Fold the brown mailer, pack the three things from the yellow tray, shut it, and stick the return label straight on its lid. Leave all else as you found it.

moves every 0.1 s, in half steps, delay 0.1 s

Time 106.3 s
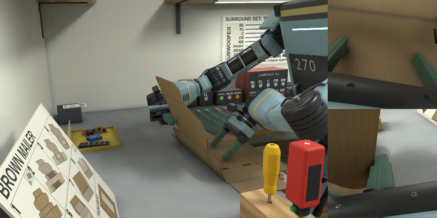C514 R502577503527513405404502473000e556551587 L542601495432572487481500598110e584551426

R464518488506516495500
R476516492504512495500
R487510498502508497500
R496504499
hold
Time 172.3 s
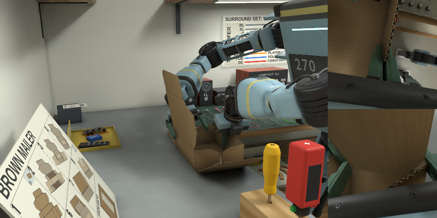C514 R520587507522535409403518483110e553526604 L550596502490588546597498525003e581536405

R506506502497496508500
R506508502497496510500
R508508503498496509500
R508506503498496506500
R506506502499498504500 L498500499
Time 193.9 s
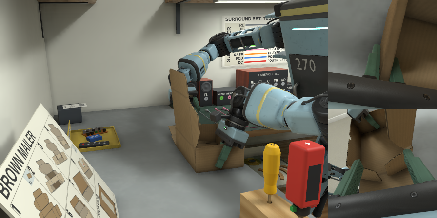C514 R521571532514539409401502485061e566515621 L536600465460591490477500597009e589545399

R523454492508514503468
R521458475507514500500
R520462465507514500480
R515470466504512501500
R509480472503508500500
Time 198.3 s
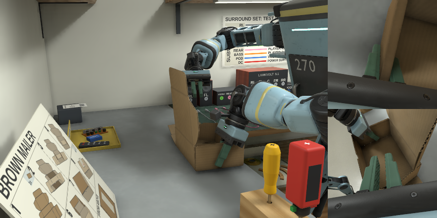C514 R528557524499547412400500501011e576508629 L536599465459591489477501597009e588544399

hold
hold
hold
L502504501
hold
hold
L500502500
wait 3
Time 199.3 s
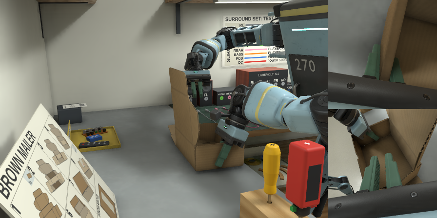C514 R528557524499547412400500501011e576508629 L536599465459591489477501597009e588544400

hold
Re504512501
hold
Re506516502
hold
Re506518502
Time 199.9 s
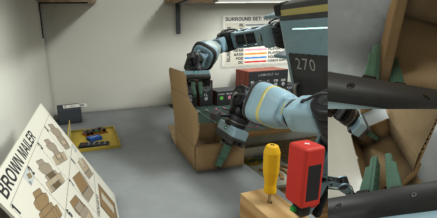C514 R528557524499547412400500501011e577510629 L536599465459591489477501597009e588544400

hold
Re504518501
hold
Re504518501
Re507520500
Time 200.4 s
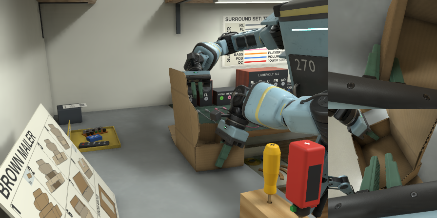C514 R528557524499547412400500501011e578514629 L536599465459591489477501597009e588544400

Re506522499
Re506520499
R501504498e506522499
Re507522498
Re508526496
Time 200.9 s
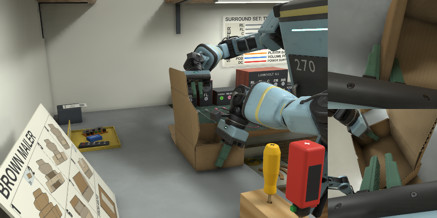C514 R528557524499547412400500501011e580520629 L536599465459591489477501597009e588544399

Re508528496
Re508530496
Re509536494
Re510538493
Re511542488
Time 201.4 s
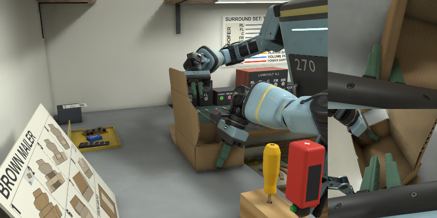C514 R528557524499547412400500501011e582528628 L536599465459591489477501597009e588544400

Re511548486
Re513550482
Re508536486
hold
hold
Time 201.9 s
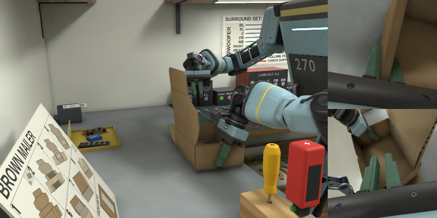C514 R528557524499547412400500501011e585540625 L536599465459591489477501597009e588544400

hold
hold
R495494484500508500503 L499502502503500500495
R489486464500516500495 L500504503
R485482447499524502500 L502506501
R481482439497530500486 L500506500
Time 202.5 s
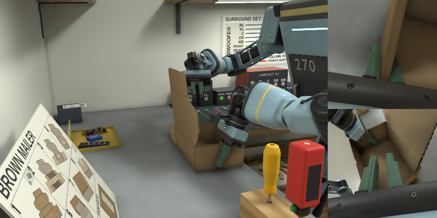C514 R527556520494547412400500507014e584540624 L536600465459591490477500597009e588544400

R475482439497528500500 L500504500
R470482446497526500500
R466488452497522500500
R464492458499518502500
R463494463499516502500
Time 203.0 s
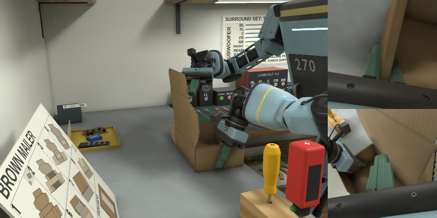C514 R520551505472545415405500531000e575547614 L536600465459591490477500597009e589545400

R461496469499516502500
R457498478500514500500
R452502487504512498500
R449508488505510496500
R449510488505510496500
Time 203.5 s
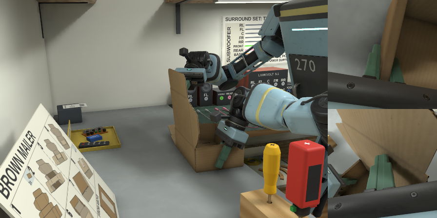C514 R508551497461545420410500544000e568553602 L536600465459591490477500597009e589545400

R449512488508510496500
R450514490512508494500
R450520490515510493500
R453524490516510492500
R457530488517510490500
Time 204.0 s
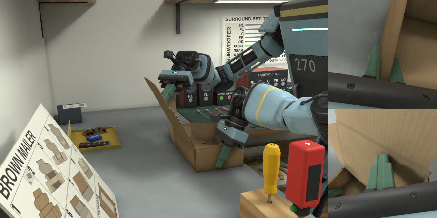C514 R495555494457555428414500551000e560552592 L536600465460591490476500597009e588545400

R458534489518510489500
R462536492518510489500
R463540493516508489500
R469544495516508489500
R475546497516508489500
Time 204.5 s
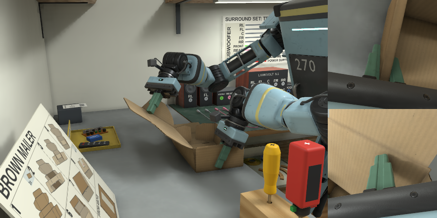C514 R484564491458570442419500558000e553550580 L536600465460591490476500597009e588545400

R480550497516506489500
R481554499516506489500
R487554498514506488500
R494554498513506489500
R500554500512506491500
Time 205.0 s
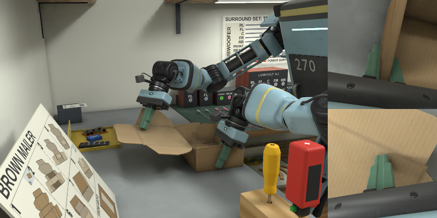C514 R478578490464582455423500563000e549548570 L536600465459591490476500597009e589545400

R503550500512506491500
R506542499509504492500
R506528499506502495500
R504516501
hold
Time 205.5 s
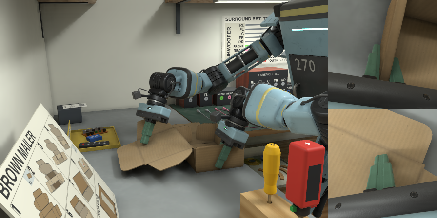C514 R479590490468588465425500567000e549549565 L536600465459591490477500597009e589545400

hold
hold
R500486500497496500500
R500470500495490504500
R499454502494484505500 L498502499
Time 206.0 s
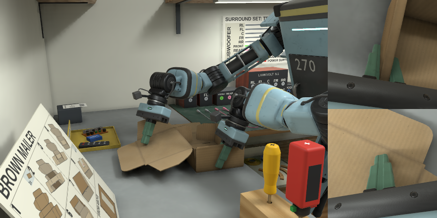C514 R479588490469588463424500565000e549549566 L536600465460591491477500597009e589545400

R502444501492480507500
R506438505491478506500
R513440509492476504500
R522444514492476504500
R537450517492476504514
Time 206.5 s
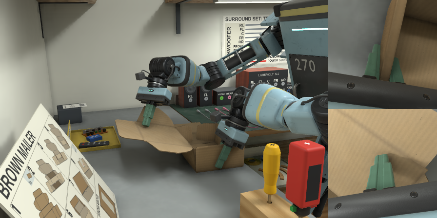C514 R481573492473583451412500548000e548545572 L536600465459591491477500597009e589545399

R555460523493474502508
R569468528494470501510
R581480535494468501500e529510559
R587490544496468499514
R584502554498468499500
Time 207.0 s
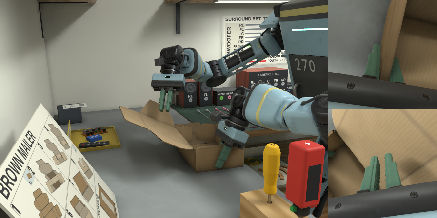C514 R499564500485579441403499523017e552545587 L536600465459591490477500597009e589545399

R577512564500466500514
R571522572501464498500
R564528575502466497510
R547536572504470498500
R527546567504474501506
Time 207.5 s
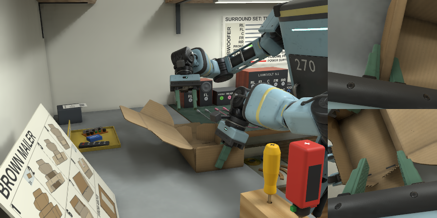C514 R519568518504580440400499492048e564544606 L536600465459591490477500597009e589545399

R515558561504478501500
R508568550506484499500
R501570528504490498500
R499566504
R502548487
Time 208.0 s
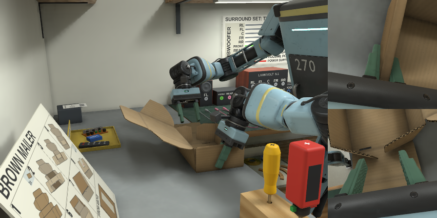C514 R522585530514582444403500477054e571544613 L536600465459591490477500597009e589545399

R505528476502500501504
R508514466
R510506456
R512500454500500500497
R512500457
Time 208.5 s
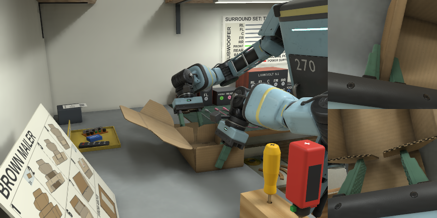C514 R524591522513582445403500476057e570549608 L536600465459591490477500597009e589545399

R512500457
R512500457
R507500463
R505500474
R502502487
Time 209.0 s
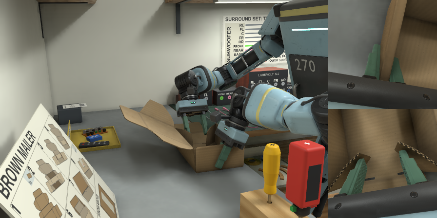C514 R526591511513582445403500476055e568552602 L536600465459591490477500597009e589545399

hold
hold
R500500500
hold
hold
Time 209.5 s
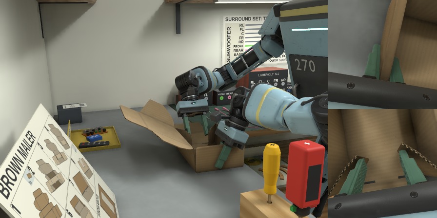C514 R527591510514582444403500476055e567553601 L536600465459591490477500597009e589545399

R498500509498500499497
R496498519497500500494
R492498534496502499500
R491498543496502499486
R489496552494502498500
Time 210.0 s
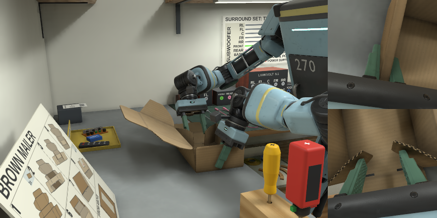C514 R526590516513581442403500477051e569552604 L536600465459591490477500597009e589545399

R488496556490500497484
R485494561490500497500
R484494565490500497488
R483494567487500498500
R482496569487500498494
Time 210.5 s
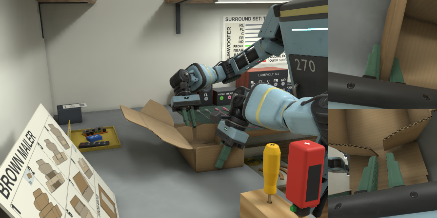C514 R522589532515575435403500477016e575547614 L536600465459591490477500597009e589545399

R483498570488500496500
R482498571488500496497
R482498571490500497500
R483502567490500497495
R487504555490500497500
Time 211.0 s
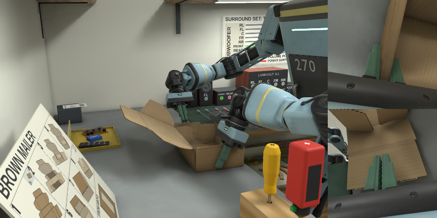C514 R517588552517566427403500478000e579543620 L536600465459591490477500597009e589545399

R490510544491500498500
R492518534
R495524524498500499500
R499528512
R500532503
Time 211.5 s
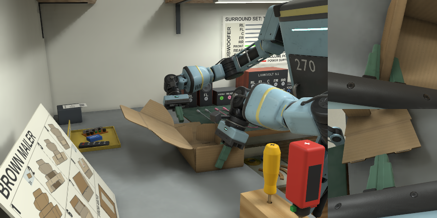C514 R515592562517562423403500478000e579543619 L536600465459591490477500597009e589545399

R502530494
R502524487
R504514478
R509506472
R507494473
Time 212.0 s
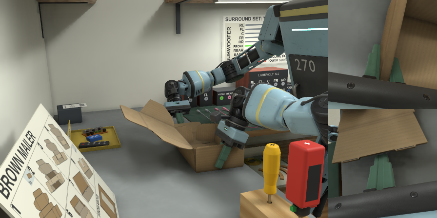C514 R515598558518562423403500478000e579547617 L536600465459591490477500597009e589545399

R503480482
R502466487
R502458487
R502458487
R503462485502500501500
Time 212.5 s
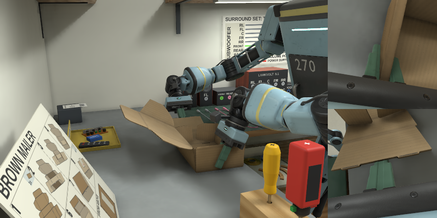C514 R517591553517562423403500478000e580545619 L536600465459591491477500597009e589545399

R503466482504500501500
R504466481504498501500
R505468479506494505500
R507472478508490509500
R505472476512486511500
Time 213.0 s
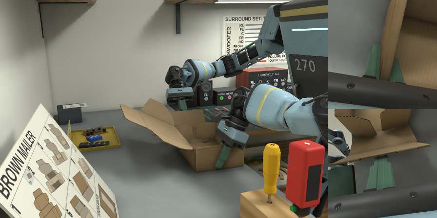C514 R518582548517567427403498475000e579541621 L536600465459591492477499597009e589545399

R505474474515482513500 L500502500497500500500
R506476472515480513500
R506480472514478515500
R506480472515478516500
R507478470515478516500
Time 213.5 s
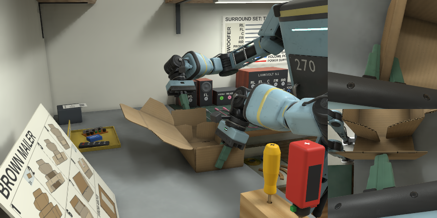C514 R520575541520578441410490457000e573539618 L536600465459591492477498597009e589545399

R506480472515476516500
R505484476514478515500
R503490485507486510500
hold
R500500500500500500500
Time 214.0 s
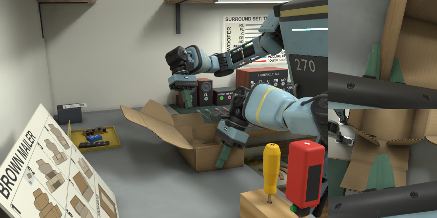C514 R521571535519586453421485441000e567539613 L536600465459591490477500597009e589545399

hold
R498500499500502500514
R500508497503506500507
R502518497505514496510
R503530492509524494500
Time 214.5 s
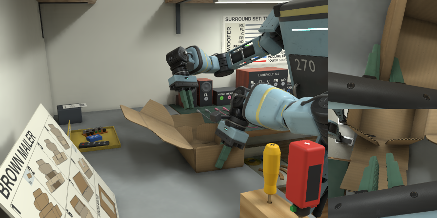C514 R521572535517587454419486443007e567539612 L536600465459591490477500597009e589545399

R504538491512530494516
R504540488512530494500
R503540490510530493510
R503544490508526493500
R503546490505520496509
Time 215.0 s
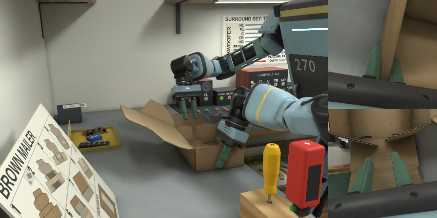C514 R522583532511590459406497467030e568542611 L536600465459591490477500597009e589545399

R502538484504514498500
R505530479502512497504
R507520470
R509512464500502500509
R510504460
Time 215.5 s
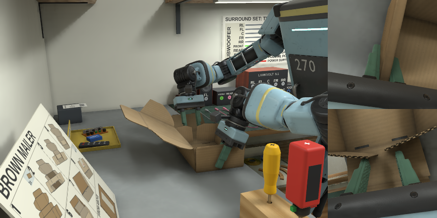C514 R523591526509591460403500477050e568547608 L536600465459591490477500597009e589545399

R508500462500500500509
R507500463
R509502464500500500511
R508500466
R507500470500500500514
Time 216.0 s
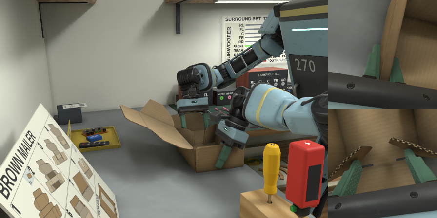C514 R526592516509591460403500477072e565550601 L536600465459591490477500597009e589545399

R505500474
R505500476500500500511
R504500481
R503500490
R501502496
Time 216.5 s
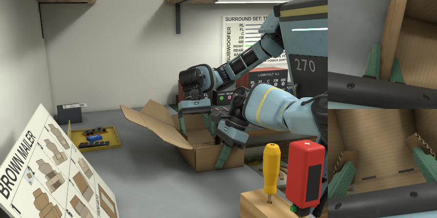C514 R527592510509592461403500477097e563552597 L536600465459591490476500597009e589545399

hold
hold
hold
R499496504498500499490
R497492510496500499490
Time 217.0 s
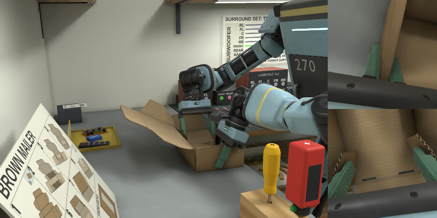C514 R527592510509591460403500477096e563553596 L536600465459591490477500597009e589545399

R493486520494500498490
R493482530492500497460
R490474537490500497490
R489468542487500498490e521486535
R488464546484500498460
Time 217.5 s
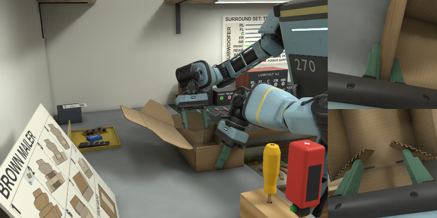C514 R525586517511588453403500477071e566550603 L536600465459591490477500597009e589545399

R488466551482500497460
R487472555482500494463
R486478559479500495474
R484484565479500495500
R485484568481500496493
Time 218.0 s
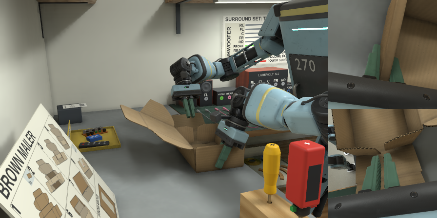C514 R522578533514578439403500478007e573544614 L536600465459591490477500597009e589545399

R486486567481500496500
R485490564481500496500
R486498557484500495500
R486504552485500497500
R488510546488498496500
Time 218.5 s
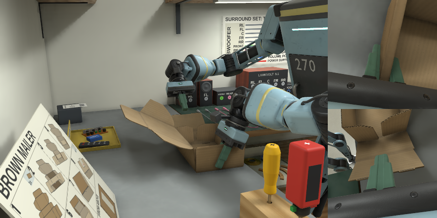C514 R518576550517565426403499478000e579540621 L536600465459591490477500597009e589545399

R492518538490500497500
R495524521491500498500
R498530509
R500536500
R501538496
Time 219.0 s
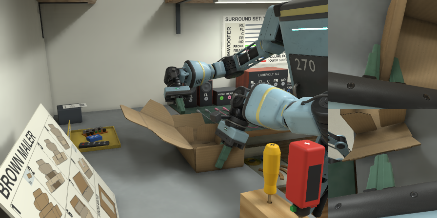C514 R516582557518559421403499477000e580542621 L536600465459591490477500597009e589545399

R504534488
R505528479
R506520472500500500500
R506510472
R505504479
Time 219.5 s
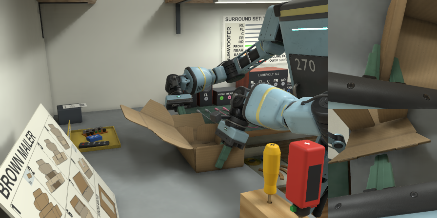C514 R517589552518559421403500477000e581546618 L536600465459591490477500597009e589545399

R503502485
hold
hold
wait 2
R500504493
R502510487
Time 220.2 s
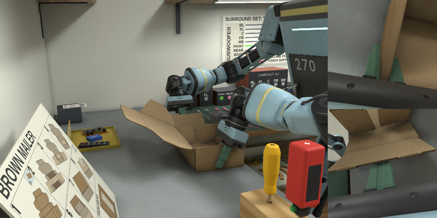C514 R518590549518559421403500477000e581547617 L536600465459591490477500597009e589545399

R503510482
R504506481
R504496481
R504486481
R503480482
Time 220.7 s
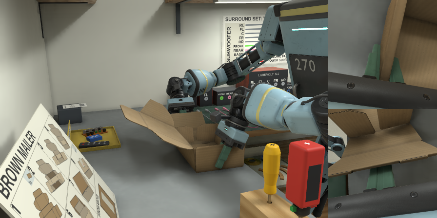C514 R519591545518559421403500477000e580549616 L536600465459591490477500597009e589545399

R502476484
R503476485
R506478485503500500500
R505480484504500501500
R503480482504500501500
